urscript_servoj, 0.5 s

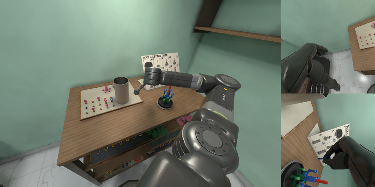R joints 94 93 -83 134 36 -102 39, 349 -526 190, -18 -65 -73, 93 -35 9, 0, tips 15 43 124, 19 52 125, 7 45 63, -10 43 56, -22 41 51. L joints 140 20 -68 88 98 -115 71, 367 50 510, -1 0 -100, -100 0 1, 96, tips 15 12 123, 21 -106 124, 4 -106 125, -13 -107 122, -28 -104 102. Torso joints 250. Head -49 37. Camera 97 -68 530, 48 -60 -64, -75 -66 6
servoj([1.6442, 1.6302, -1.4513, 2.3381, 0.6333, -1.7778, 0.6885]) # right
rq_move(255) # right
set_thumb([0.015, 0.043, 0.124]) # right
set_index([0.019, 0.052, 0.125]) # right
set_middle([0.007, 0.045, 0.063]) # right
set_ring([-0.010, 0.043, 0.056]) # right
set_little([-0.022, 0.041, 0.051]) # right
servoj([2.4427, 0.3487, -1.1792, 1.5301, 1.7030, -2.0154, 1.2351]) # left
rq_move(0) # left
set_thumb([0.015, 0.012, 0.123]) # left
set_index([0.021, -0.106, 0.124]) # left
set_middle([0.004, -0.106, 0.125]) # left
set_ring([-0.013, -0.107, 0.122]) # left
set_little([-0.028, -0.104, 0.102]) # left
set_torso([0.250])
set_head([-0.8537, 0.6389])

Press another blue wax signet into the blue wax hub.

servoj([1.6194, 2.0670, -1.5926, 2.4721, 0.5277, -1.4355, 0.6095]) # right
rq_move(253) # right
set_thumb([0.016, 0.057, 0.119]) # right
set_index([0.019, 0.039, 0.120]) # right
set_little([-0.021, 0.041, 0.051]) # right
servoj([2.4413, 0.3481, -1.1807, 1.5286, 1.7007, -2.0141, 1.2329]) # left
